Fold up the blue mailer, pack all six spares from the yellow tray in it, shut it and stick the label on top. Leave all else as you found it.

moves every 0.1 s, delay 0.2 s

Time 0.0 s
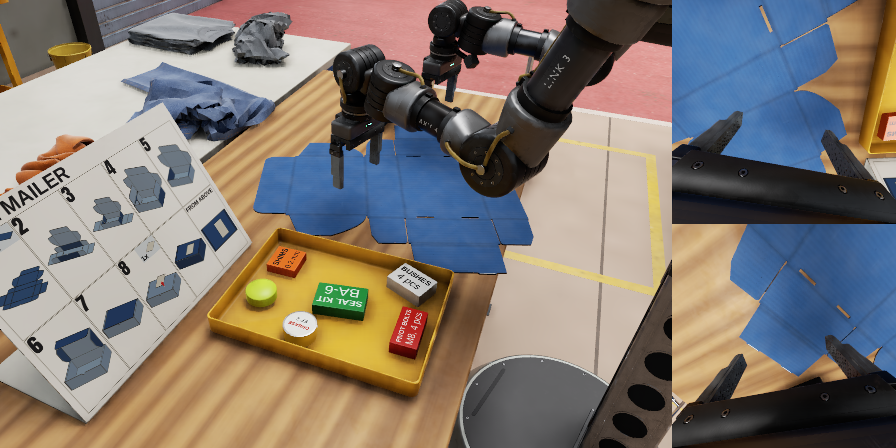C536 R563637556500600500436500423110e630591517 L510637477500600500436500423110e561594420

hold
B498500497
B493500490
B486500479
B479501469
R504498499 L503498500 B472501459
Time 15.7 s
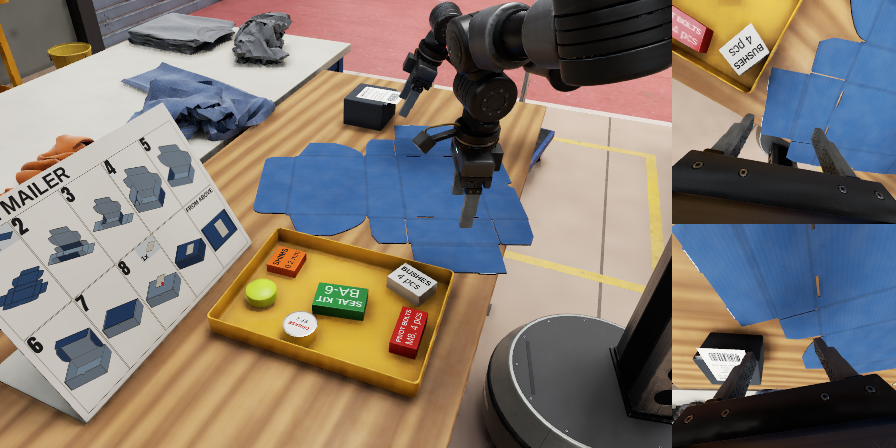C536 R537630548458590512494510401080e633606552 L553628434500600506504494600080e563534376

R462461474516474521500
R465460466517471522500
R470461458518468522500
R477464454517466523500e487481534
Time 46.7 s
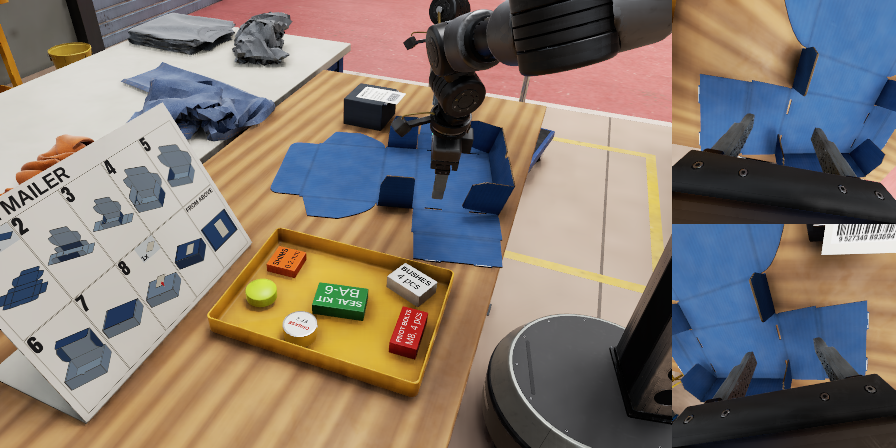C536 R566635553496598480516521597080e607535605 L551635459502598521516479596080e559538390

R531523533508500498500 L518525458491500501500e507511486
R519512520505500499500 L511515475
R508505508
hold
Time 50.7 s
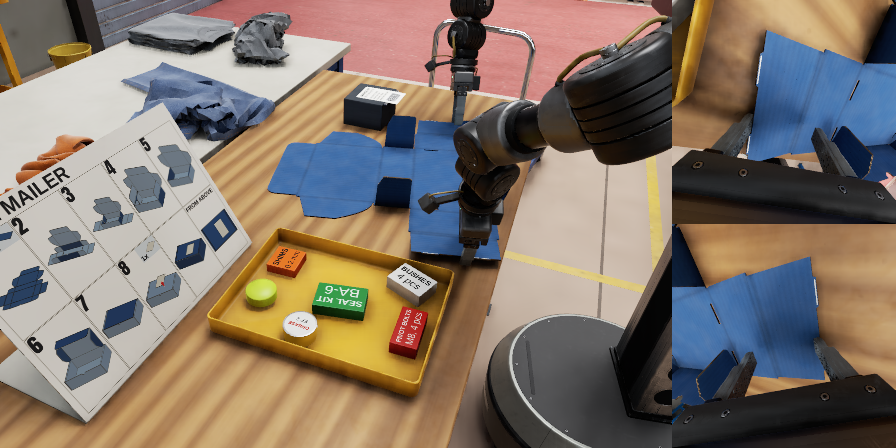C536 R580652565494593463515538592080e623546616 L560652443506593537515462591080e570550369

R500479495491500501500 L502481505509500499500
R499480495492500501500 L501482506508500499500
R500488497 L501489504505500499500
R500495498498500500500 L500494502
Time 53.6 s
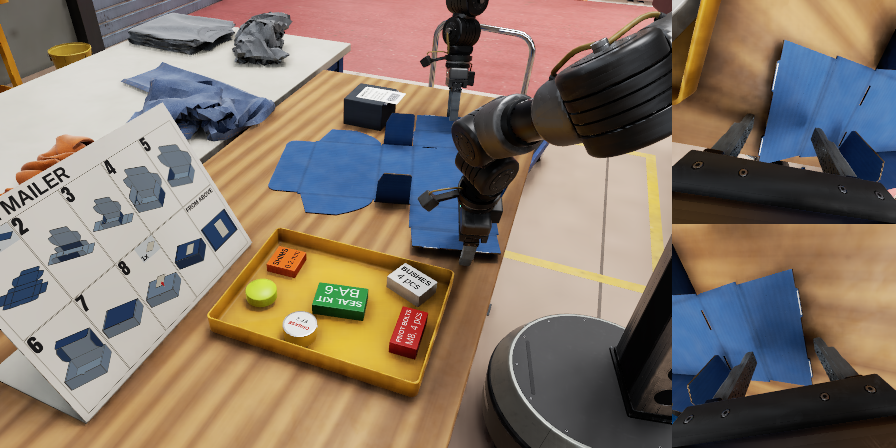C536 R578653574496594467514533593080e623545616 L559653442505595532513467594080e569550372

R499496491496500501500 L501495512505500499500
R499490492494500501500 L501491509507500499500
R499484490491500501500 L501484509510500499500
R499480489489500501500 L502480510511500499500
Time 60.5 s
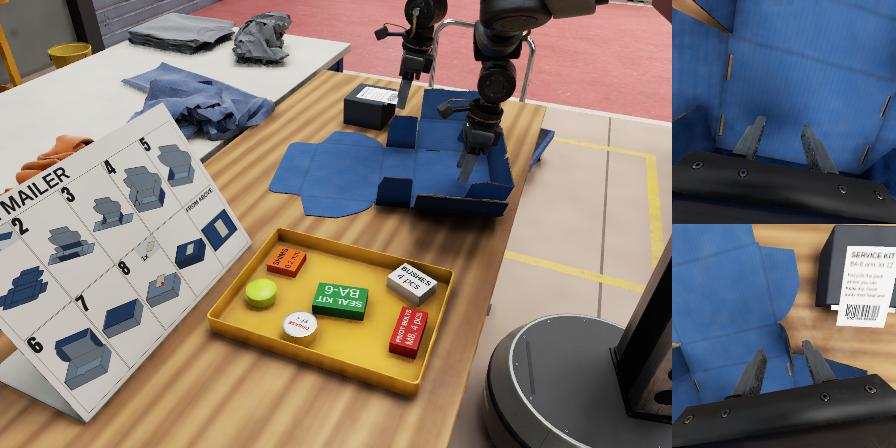C536 R539628544483598503516500599050e589527577 L568649496483599503516500599050e563543449

L500500500
R500501500 L500501500
R499507498 L498507498
R498514497 L496513496
R496524498 L496516496
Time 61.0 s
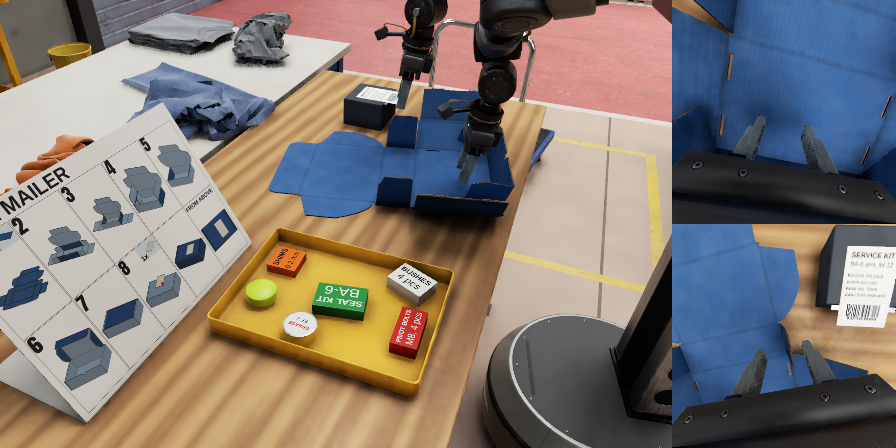C536 R539628544483598503516500599050e589527577 L568649496483598503516500599050e563543448

R495531501 L497515499
R496530501 L500513501
R497524501 L501509501
R498515501 L501506501
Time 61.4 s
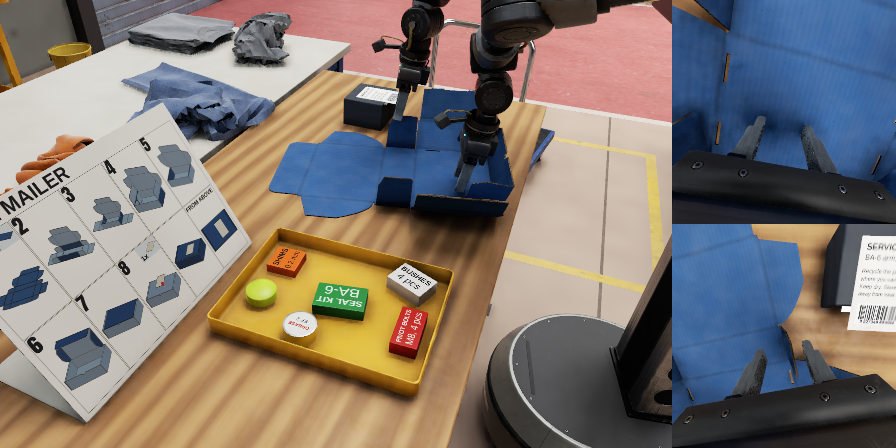C536 R537638544483599503516500599050e588535573 L567655495483599503516500599050e564548448

R499507500 L500506500
hold
hold
R499501501
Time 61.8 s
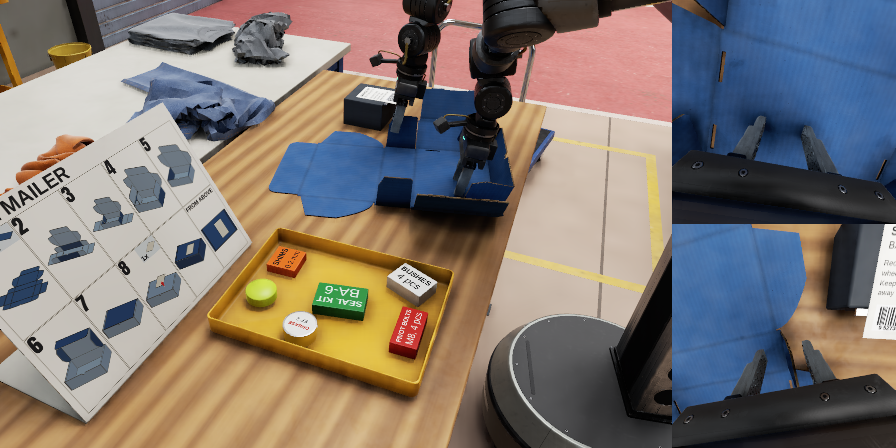C536 R536643544483598503516500599050e588539571 L567656495483598503516500599050e565549448

hold
hold
hold
hold
R498501501
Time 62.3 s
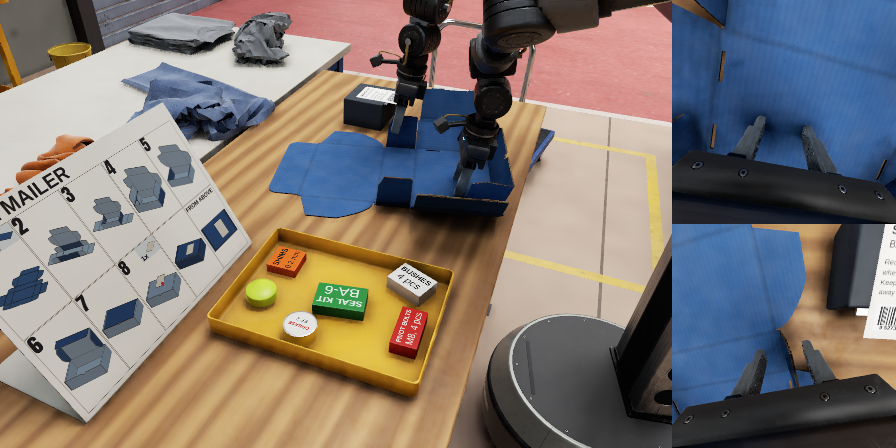C536 R536643544483598503516500599050e588539572 L567656495483598503516500599050e565549448

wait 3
R499500500500500500497
hold
hold
R499501500500500500497
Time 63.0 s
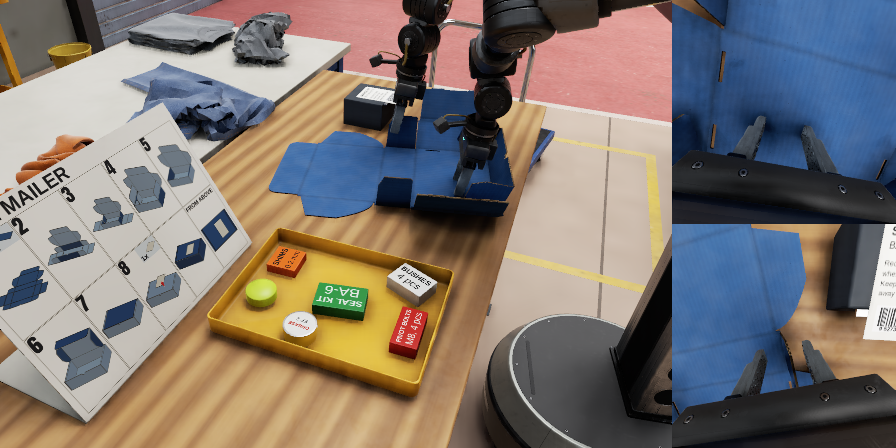C536 R536644544483598503516500599050e588539572 L567656495483598503516500599050e565549448

hold
R499501500500500500497
hold
R499500500500500500497
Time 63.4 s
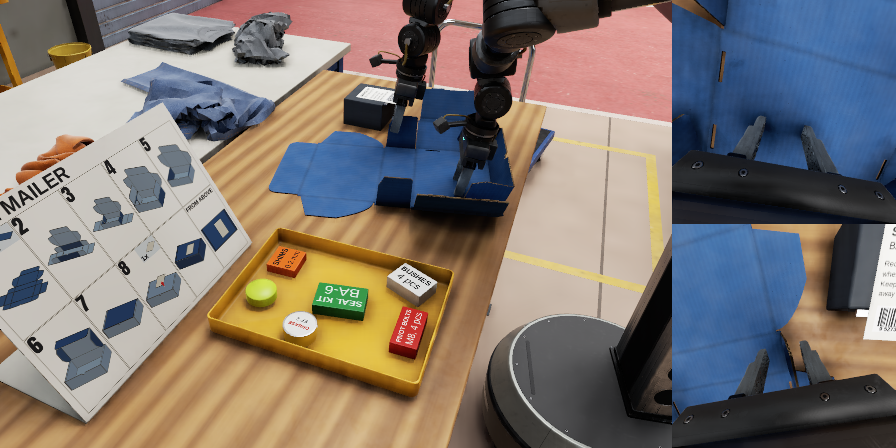C536 R536644544482598503516500599041e588539571 L567656495483598503516500599050e565549448

hold
R499500501500500499497
R500501501
R500501500500500500497
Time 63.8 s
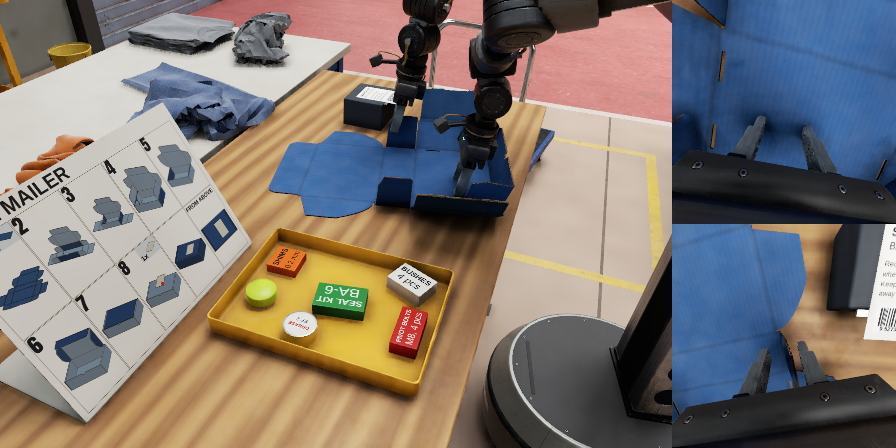C536 R536643544482598503516500599035e588539571 L567656495483598503516500599050e565549448

hold
R499501501500500500497
hold
R499501500500500500497
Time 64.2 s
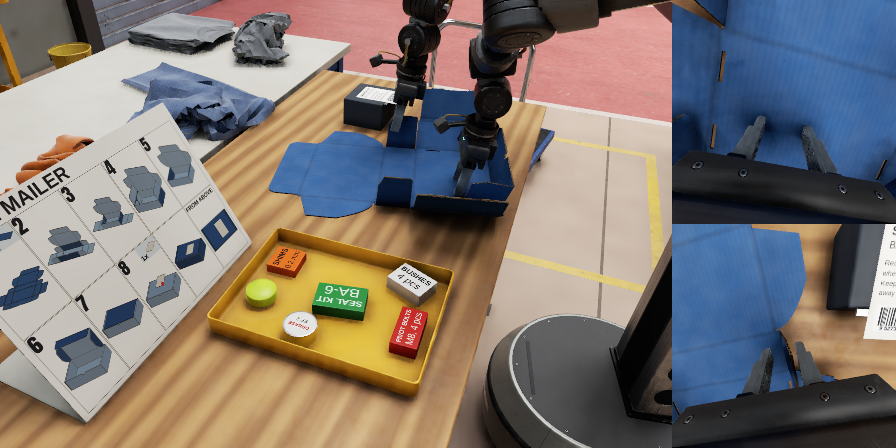C536 R536643544483598503516500599032e588539571 L567656495483598503516500599050e565549448

hold
R499500500500500500497
hold
R499500501500500500497
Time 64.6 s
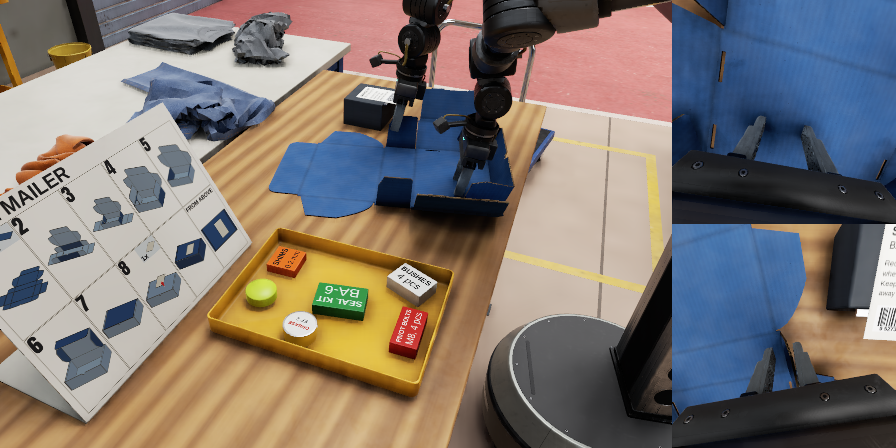C536 R536644544482598503516500599026e588539571 L567656495483598503516500599050e565549448

hold
R499501500500500500497
hold
R499501500500500499497
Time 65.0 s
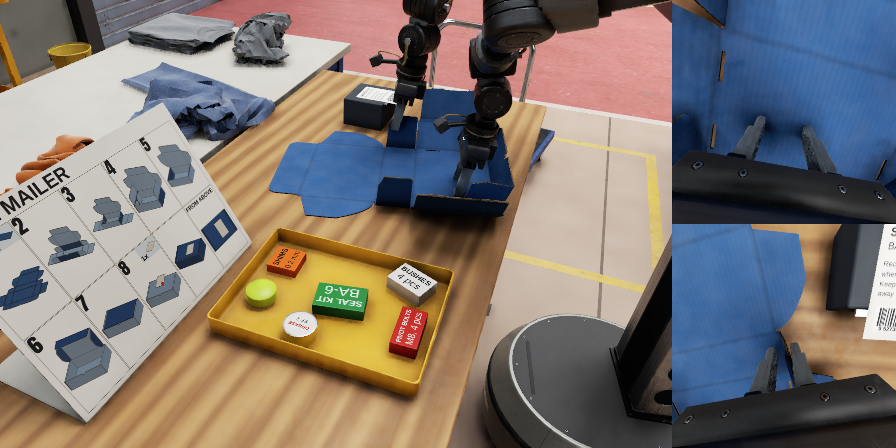C536 R536643544482598503516500599020e588539572 L567656495483598503516500599050e565549448

hold
R499501500500500500497
hold
R500500501500500500497
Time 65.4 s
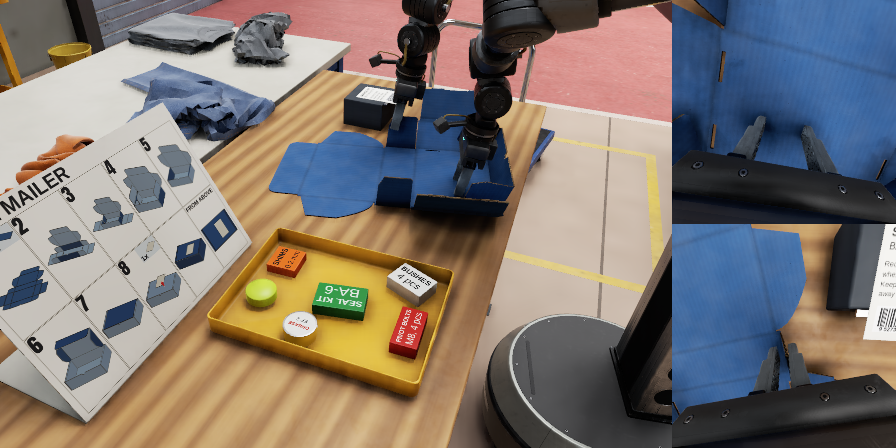C536 R536643544483599503516500599011e588539571 L567656495483598503516500599050e565549448

hold
R499500500500500500497
hold
R499501502500500500500
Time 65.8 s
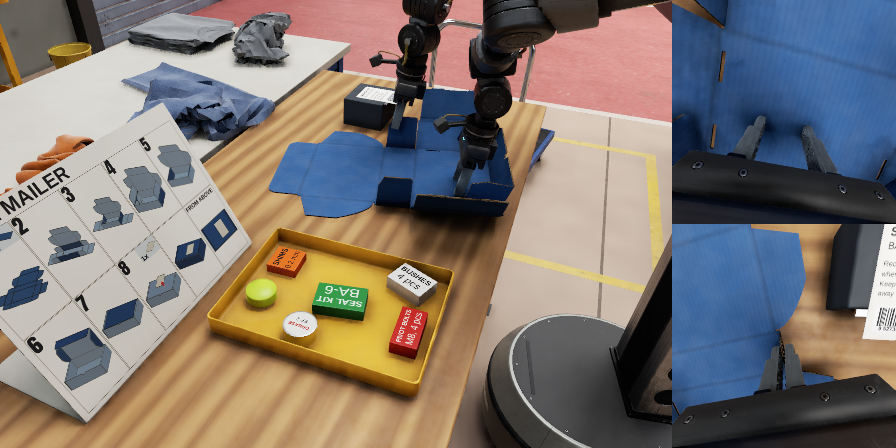C536 R536643544483598503516500599003e588539571 L567656496483598503516500599050e565549448

hold
R501500502
R504498501501500501507
R509495500501500502500
